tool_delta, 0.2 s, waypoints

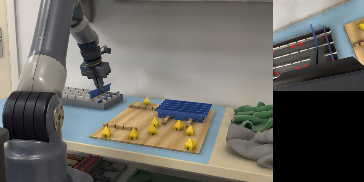R -142 307 1310, 16 91 39, 92 0 -39, 3. Base. Camera 1171, 0 23 97, 100 -2 0

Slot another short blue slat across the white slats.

R498501504500500500497 B500500500
